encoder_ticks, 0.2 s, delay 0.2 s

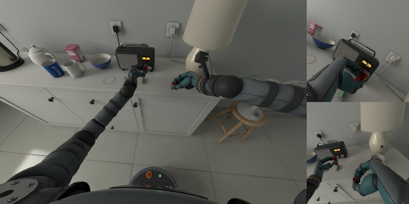R joints 103 56 -105 125 -132 47 -56, 482 -62 143, 18 69 -69, 95 -32 -6, 18, tips 15 30 124, 23 62 125, 6 63 125, -10 42 56, -22 41 51. L joints 35 23 -36 86 -18 -36 124, 658 107 90, 73 -61 -31, -67 -72 -18, 16, tips 15 -31 124, 24 -62 125, 7 -62 124, -10 -43 56, -22 -42 51. Torso joints 634. Camera 129 6 467, 61 5 -79, 8 -100 0
3220,2690,858,3467,549,2581,1413,18,15,30,124,23,62,125,6,63,125,-10,42,56,-22,41,51,2448,2305,1641,3028,1848,1642,3457,16,15,-31,124,24,-62,125,7,-62,124,-10,-43,56,-22,-42,51,634

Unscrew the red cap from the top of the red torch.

3221,2692,859,3468,550,2581,1412,3,15,42,121,23,57,123,6,56,122,-11,42,56,-21,41,51,2471,2144,1755,2828,1611,1659,3704,1,19,-52,117,22,-52,121,6,-53,121,-10,-43,55,-22,-42,51,633
